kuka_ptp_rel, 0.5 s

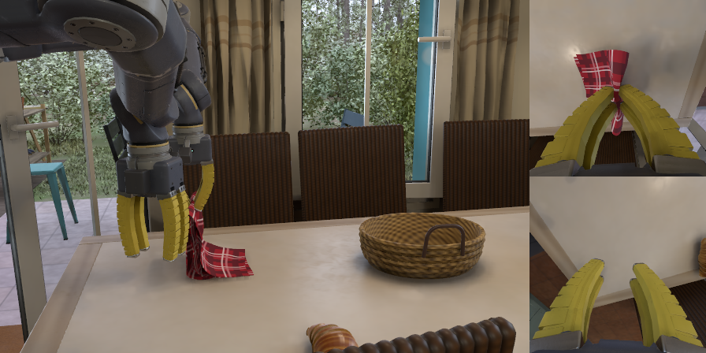R joints 95 32 -117 128 -126 81 10, 420 -130 921, 0 0 -100, 90 -43 0, 46. L joints 98 31 -121 120 -119 75 -20, 474 143 913, 0 1 -100, -100 -4 0, 2. Camera 503 -939 1225, 11 97 -22, 99 -12 -2

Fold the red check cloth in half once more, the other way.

R: GRIP(44.5)
L: PTP_REL {A1 -10.23, A2 -1.43, A3 -4.88, A4 7.59, A5 -18.42, A6 -0.13, A7 16.23}
L: GRIP(1.0)
